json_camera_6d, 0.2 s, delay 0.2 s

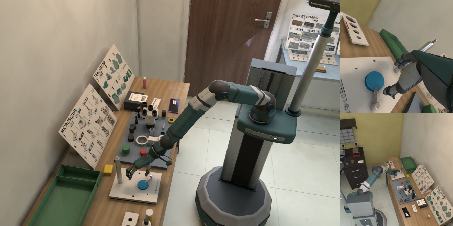R -162 319 1515, -27 78 56, -88 3 -48, 75, tips 15 2 124, 24 92 125, 7 92 125. Base. Camera 1321, 4 -75 -66
{"arm": {"position": [-0.162, 0.319, 1.515], "rotation": [0.393, 0.619, -0.680, -0.878, 0.032, -0.478], "gripper": 0.075, "thumb": [0.015, 0.002, 0.124], "index": [0.024, 0.092, 0.125], "middle": [0.007, 0.092, 0.125]}, "base": [0.000, 0.000, 0.000]}

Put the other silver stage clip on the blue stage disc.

{"arm": {"position": [-0.159, 0.303, 1.508], "rotation": [0.393, 0.628, -0.672, -0.878, 0.038, -0.477], "gripper": 0.057, "thumb": [0.016, 0.015, 0.124], "index": [0.024, 0.078, 0.125], "middle": [0.007, 0.080, 0.125]}, "base": [0.000, 0.000, 0.000]}
